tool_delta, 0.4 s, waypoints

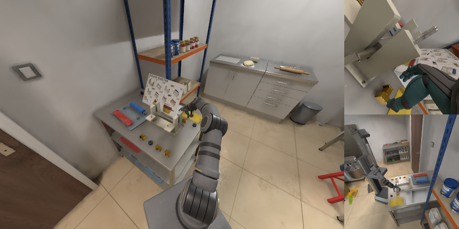R 100 637 694, 10 98 14, -82 0 58, 56, tips 13 5 104, 17 74 106, 4 74 105. Base. Head -26 42. Camera 722, 0 67 74, 100 0 0

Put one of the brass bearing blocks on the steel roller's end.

R497502556500500501501t500500500i500500500m500501501 B500500500
